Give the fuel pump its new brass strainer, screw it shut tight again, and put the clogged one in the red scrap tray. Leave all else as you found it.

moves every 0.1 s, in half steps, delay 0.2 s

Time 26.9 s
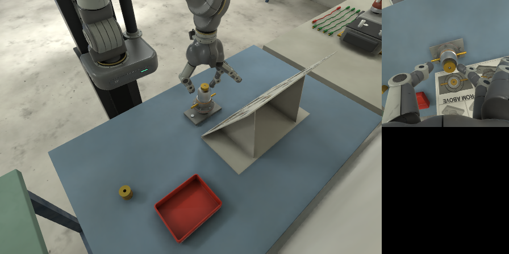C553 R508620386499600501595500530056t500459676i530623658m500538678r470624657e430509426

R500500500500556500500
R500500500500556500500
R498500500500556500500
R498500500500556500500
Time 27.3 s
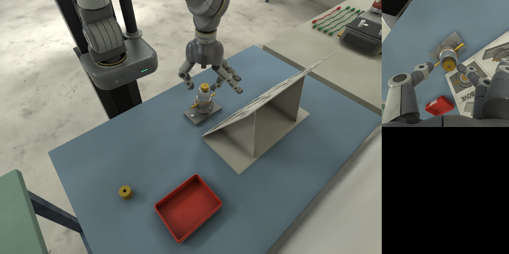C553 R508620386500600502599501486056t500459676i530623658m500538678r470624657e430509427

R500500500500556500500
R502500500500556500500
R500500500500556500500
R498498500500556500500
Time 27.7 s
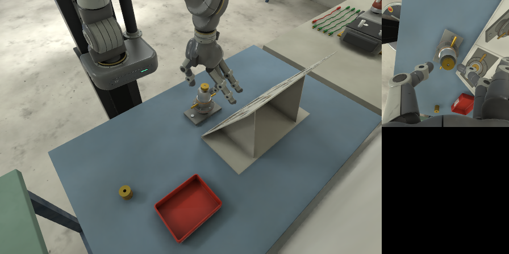C553 R508620386500600502584501445056t500459676i530623658m500538678r470624657e430509427

R500498500500556500500
R500500500500556500500
R500500500500554500500
R500500500500556500500
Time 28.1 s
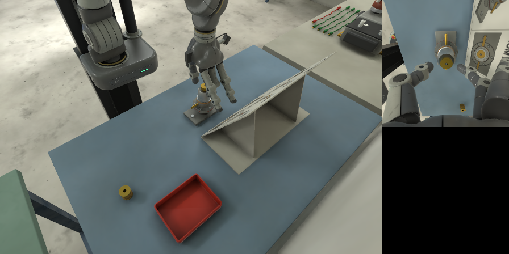C553 R509620386501600501552501415056t500459676i530623658m500538678r470624657e430509428

R500500500500556500500
R500500500500556500500
R500500502498556500500
R498500500498556500500
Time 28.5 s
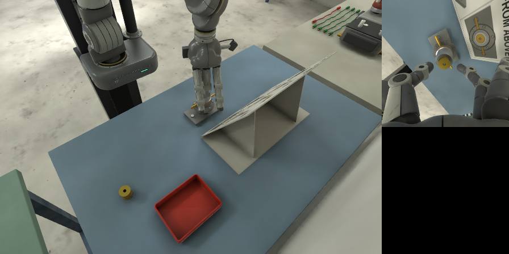C553 R509620386501600501512501401056t500459676i530623658m500538678r470624657e430509428

R500500500500556500500
R500500500500556500500
R500500500500556500500
R500498500500554500500
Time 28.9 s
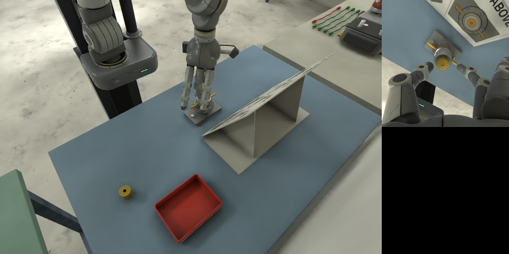C553 R509620386501600500468500405056t500459676i530623658m500538678r470624657e430508429

R502498498500556500500
R502500498500556500500
R500502500500556500500
R498500502500556500500
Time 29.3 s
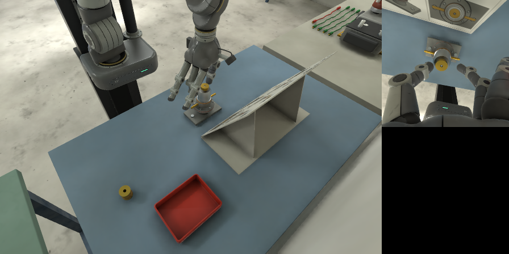C553 R509620386501600499431500428056t500459676i530623658m500538678r470624657e430508429

R498500500500556500500
R500500500498556500500
R500500500500556500500
R500500502500556500500
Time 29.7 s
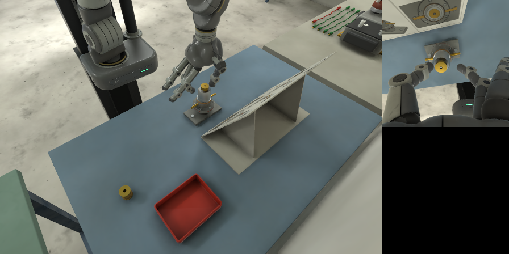C553 R509620385501600499407500464056t500459676i530623658m500538678r470624657e430509429

R500500500500556500500
R502500500500554500500
R502500500500546500500
R500500500500524500500
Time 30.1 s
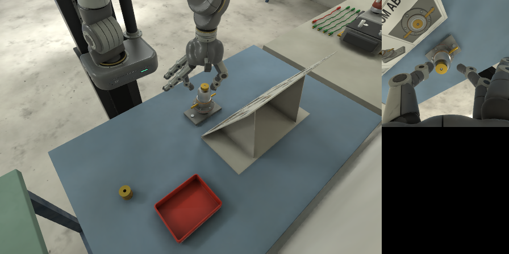C553 R509620385500600499400500501056t500459676i530623658m500538678r470624657e431509429

R498500500500506500500
hold
hold
hold
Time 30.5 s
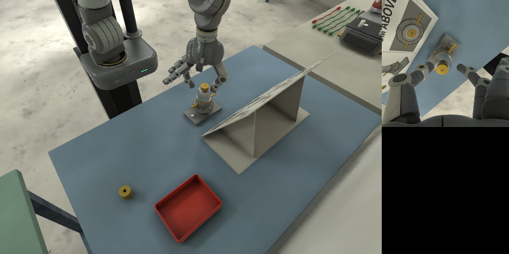C553 R509620385500600499404500528056t500459676i530623658m500538678r470624657e431509429

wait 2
Rt500505500m500495500
hold
Rm500495500
Rt500505500m500495500
Rt500505500m500495500
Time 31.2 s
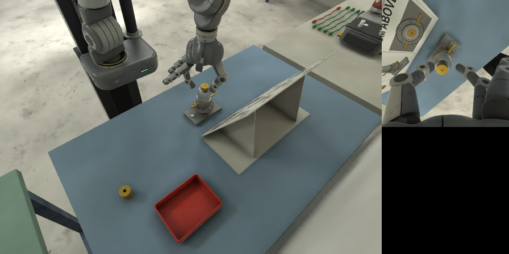C553 R509620385500600499404500528049t500463676i530623658m500535678r470624657e431509429

Rm500495500
Rt500505500m500495500
Rt500501500m500495500
Rt500499500m500495500
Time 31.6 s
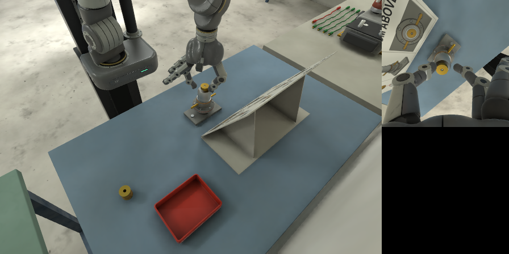C553 R509620385500600499404500528039t500467676i530623658m500529678r470624657e431509429

Rm500495500
Rm500495500
Rm500495500
Rm500495500
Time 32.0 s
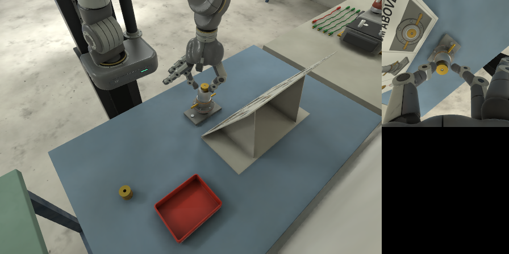C553 R509620385500600499404500528034t500467676i530623658m500523678r470624657e431509429

Rm500495500
Rm500495500
Rm500495500
Rm500495500
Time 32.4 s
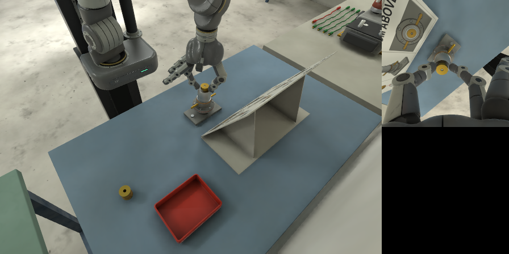C553 R509620385500600499404500528029t500466676i530623658m500519678r470624657e431509429

Rt500503499i500501499m500496498
Rt500506499i500498501m500491496r500495504
Rt500510497i500494505m500486493r500493506
Ri500492507m500485494r500493506
Rt500509498i500493505r500492506
Ri500494504r500492506
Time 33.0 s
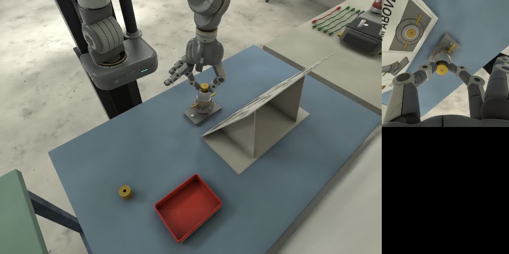C553 R509620385500600499404500528025t500468675i530618663m500516678r470621660e431509429

Ri500495503r500492506
Ri500493504r500492505
Ri500493505r500492505
Ri500492504r500492505
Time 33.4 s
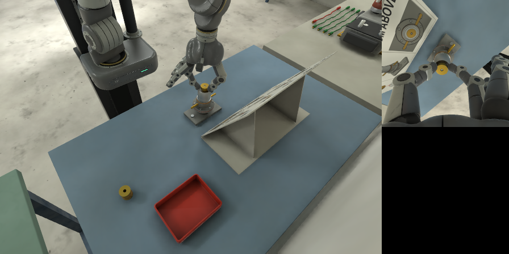C553 R509620385499600499404500528025t500468675i530609669m500516679r470611668e431509429

Rr500492505
Ri500500499r500493504
Ri500497501r500496502
Ri500494503
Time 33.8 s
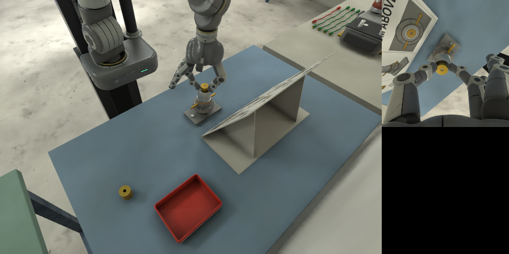C553 R509620385499600499404500528025t500469675i530601674m500516679r470603673e431509429

Rr500498500
hold
R500500498500498500500r500497501
R500500498500474500500
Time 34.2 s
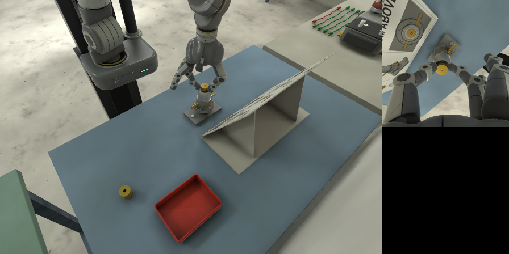C553 R509620385499600499404500528025t500469675i530596676m500516679r470598675e431509429

R500498498500442500500
R500498500500426498500r500498501
R500500506500422498500m500487494
R498498502500510500500
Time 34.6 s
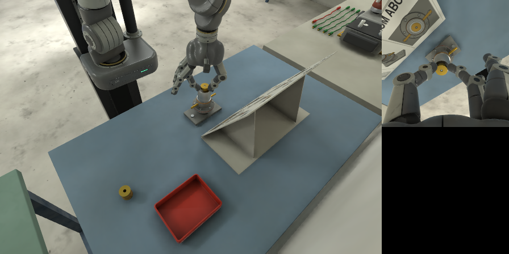C553 R509620384499600499400499507023t500468676i530595676m500515678r470596676e431509429

Rm500491496
Rt500511497m500490496
hold
hold
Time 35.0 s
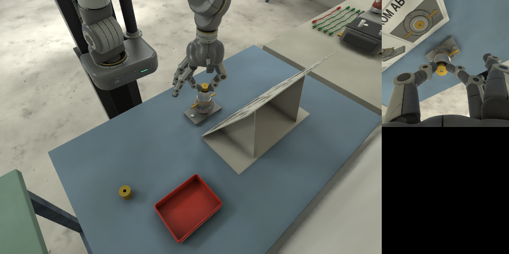C553 R509620384500600498400500496019t500468676i530595676m500511677r470594676e431509429

R500500500t500508498m500491497
Rt500503500m500497499
Rt500499500m500501500
Rt500497500m500502500
R498500502t500496500m500503500
Rt500496500m500504500
Rt500488500i500513493m500520501r500514493
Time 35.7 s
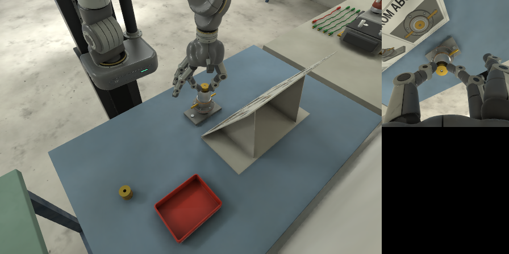C553 R509620384500600498400500496022t500467676i530595676m500513677r470594676e431509428

Rt500486500i500519489m500523501r500520489
Rt500491500i500523485r500523485
Rt500498500i500516489m500511500r500515489
Rt500503500i500512491r500512491
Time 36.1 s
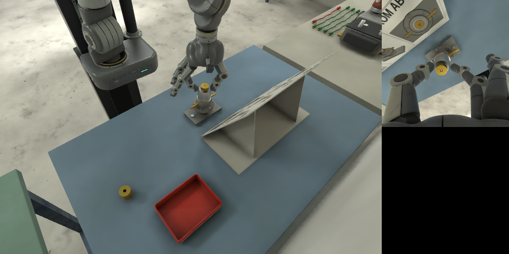C553 R509620384500600498400500496038t500461676i530600674m500523678r470601674e431509429

Rt500505500i500507494
Ri500504496r500505496
hold
Ri500502499
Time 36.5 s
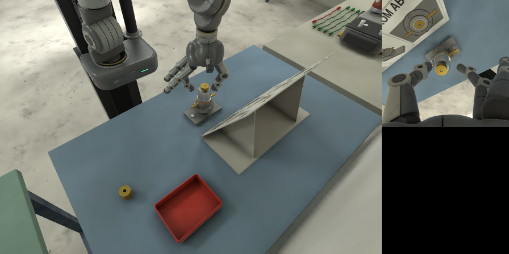C553 R509620384500600498400500496058t500457676i530622659m500538678r470623658e431509429

Rr500502498
hold
R500500500500502500500
R500500502
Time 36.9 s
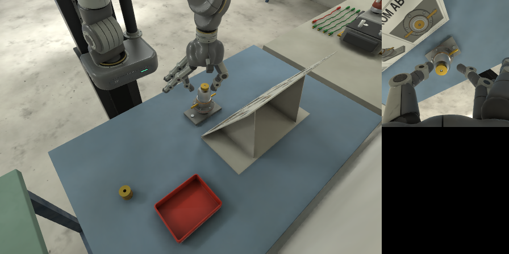C553 R509620384500600498400500496056t500459676i530625657m500538678r470623659e431509429

R500500504500504500500
hold
R500500502
R500500502
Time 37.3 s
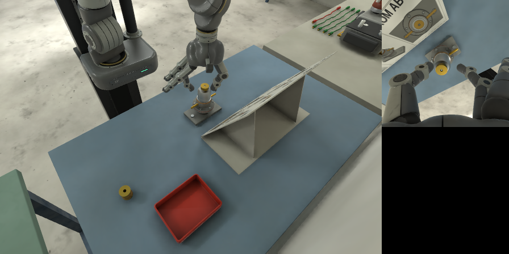C553 R509620385500600498400500498056t500459676i530625657m500538678r470623659e431509429

R500500504
hold
hold
R498498500
